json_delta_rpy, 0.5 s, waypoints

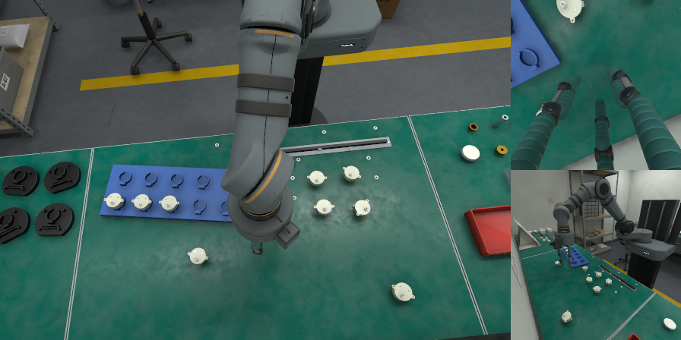R 607 -157 885, 3 1 -100, -13 99 0, 48. Base. Camera 754 -163 1528, -42 0 -91, 10 99 -4

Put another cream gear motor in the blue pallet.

{"arm": {"position": {"x": 86.5, "y": 180.4, "z": -3.1}, "rotation": {"roll": 1.0, "pitch": -2.0, "yaw": -12.4}}}
